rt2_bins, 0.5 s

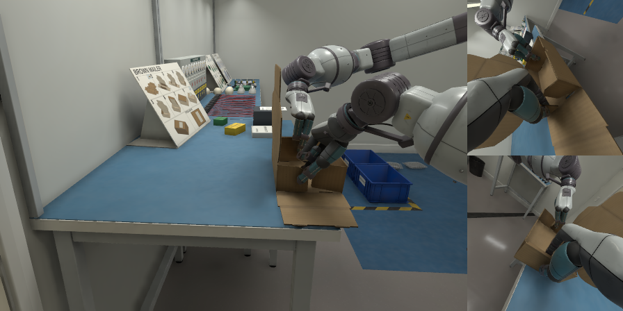R 735 -105 44, 9 11 -99, 2 99 11, 3, tips 21 43 153, 23 78 154, 9 56 79. L 755 130 46, 52 6 -85, -12 99 -1, 0, tips 20 -50 152, 25 -66 154, 9 -56 78. Base. Camera 869 829 332, 6 -94 -32, -100 -7 0

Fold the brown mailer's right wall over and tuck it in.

0 128 128 120 128 128 128 255 128 126 129 127 130 129 128 128 128 128 128 128 128 128 128 255 128 128 128 128 128 128 128 128 128 128 128 128
